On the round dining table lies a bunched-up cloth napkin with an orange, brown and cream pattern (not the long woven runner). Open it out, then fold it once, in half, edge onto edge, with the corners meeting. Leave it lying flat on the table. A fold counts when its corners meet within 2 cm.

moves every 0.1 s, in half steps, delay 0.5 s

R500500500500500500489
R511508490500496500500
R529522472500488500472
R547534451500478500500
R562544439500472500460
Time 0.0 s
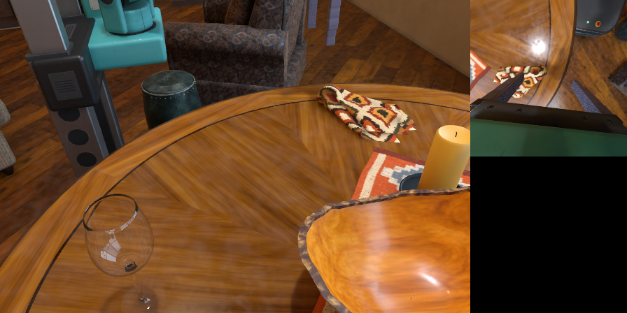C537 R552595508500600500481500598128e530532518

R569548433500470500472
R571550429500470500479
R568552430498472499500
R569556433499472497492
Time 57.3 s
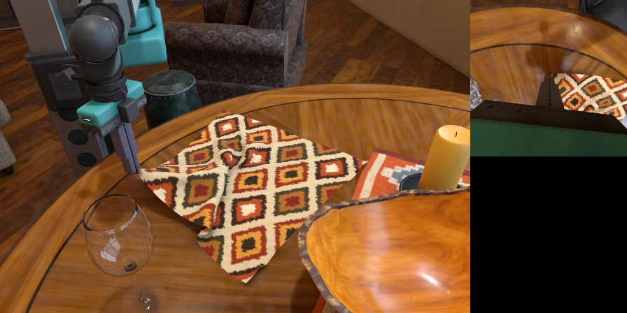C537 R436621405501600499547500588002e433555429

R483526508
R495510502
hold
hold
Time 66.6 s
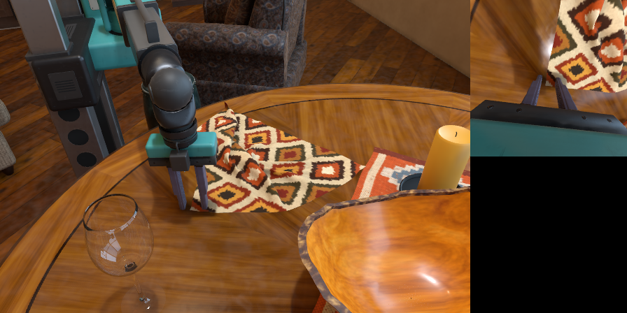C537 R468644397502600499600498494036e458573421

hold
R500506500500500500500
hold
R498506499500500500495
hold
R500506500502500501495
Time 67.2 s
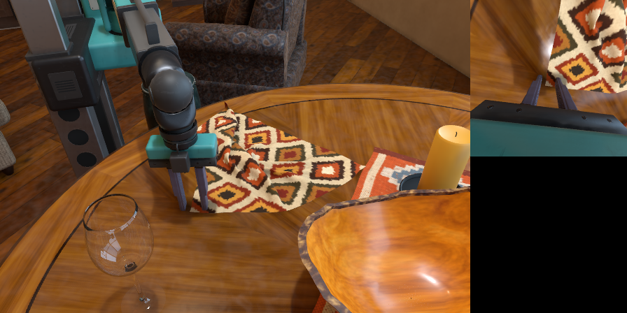C537 R468644397502600500600498494036e458573420

hold
R500508500499500502495
hold
R500508500500500500495
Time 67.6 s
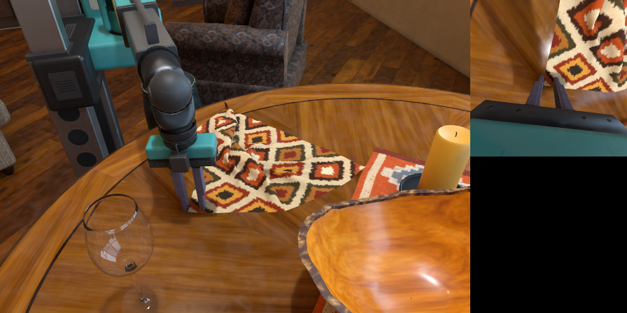C537 R468644397503600499600497494026e458573420

hold
R500508500502500501497
hold
R498508499501500503497
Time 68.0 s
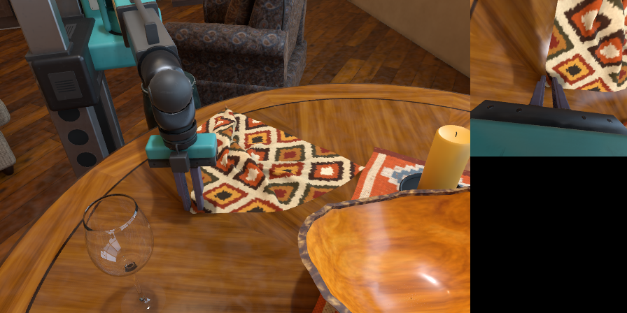C537 R468644397503600499600497494017e458573420

hold
R498508499500500500497
hold
R500508500
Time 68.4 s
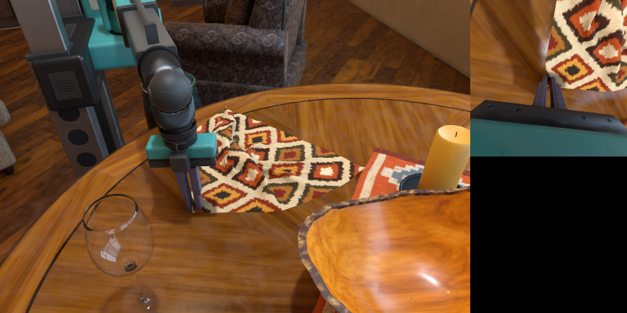C537 R468644397503600500600497494009e458573420

hold
hold
R500508500501500503505
R504494500501498503500
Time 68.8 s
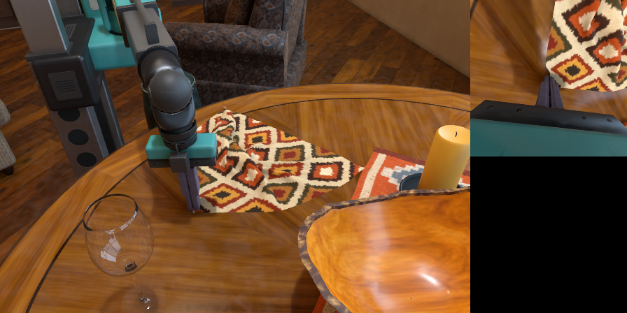C537 R468644397503600500600497494002e458573420

R514470502501496503500
R528442507501492503500
R540420508500488504500
R551412509499484502500
R557412511500484500500
R564418515500482500500
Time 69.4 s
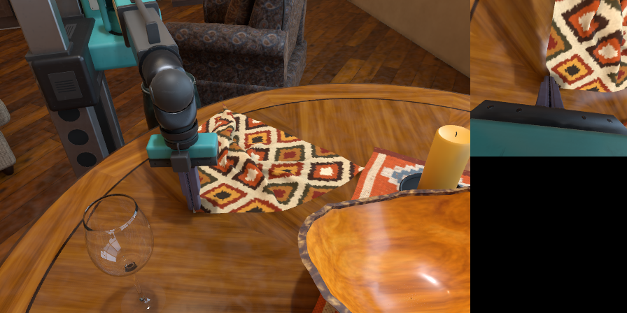C537 R469642396502600500600498495002e459573420

R572424516500480500500
R582438519500476500500
R590458520500472500500
R597476524502472501500
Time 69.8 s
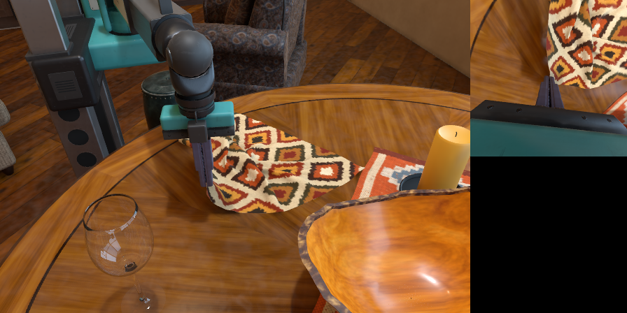C537 R478626398500600500600500504002e467560421

R600492527500470500500
R602498528501470498500
R603500531501470498500
R602504533500470500500
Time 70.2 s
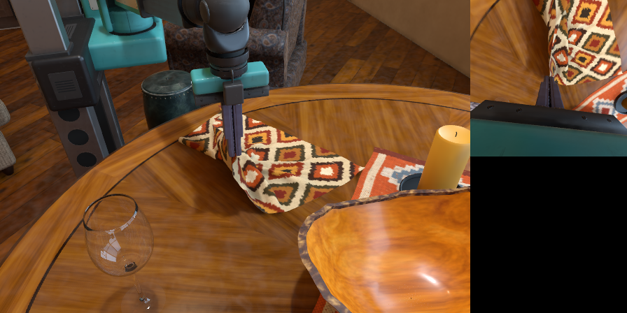C537 R494611402500600499598500520002e480546424

R601508534500470500500
R597520533501472498500
R591536532501474498500
R583552530501476498500
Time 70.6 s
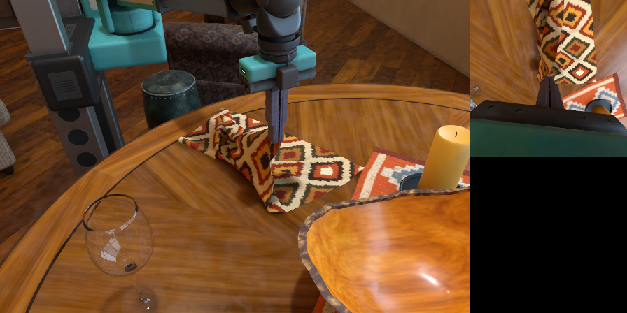C537 R515609408500600500591500541002e499543428

R575566529498478499500
R567576527498480499500
R560578524500482500500
R550570521501486498500
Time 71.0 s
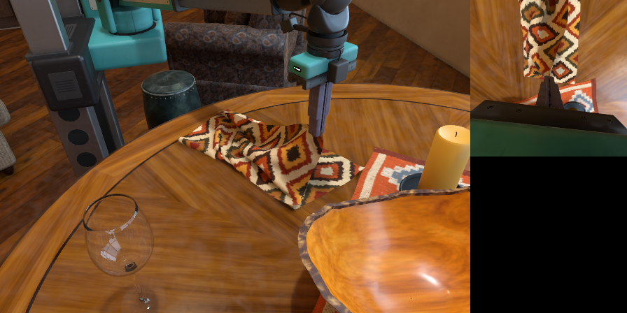C537 R536612415499600500580500560002e519544433

R537556515501490498500
R522536510501492498500
R509516504
hold
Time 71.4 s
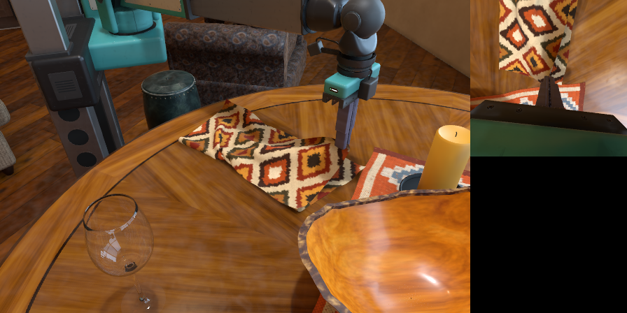C537 R552626421499600500570501572002e533556438

hold
hold
hold
hold
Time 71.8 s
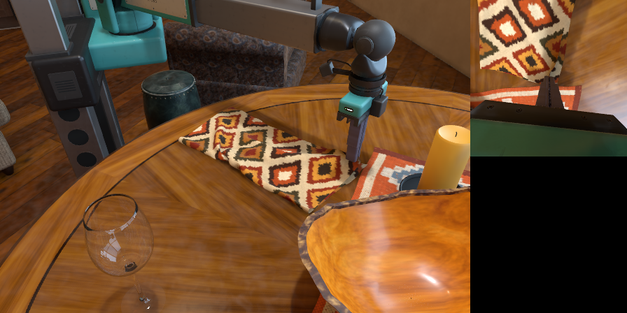C537 R559637424500600500564500577002e541567441

hold
R501502498
R507508494
R511514490499500502500
R513514491
R511512492498500499524
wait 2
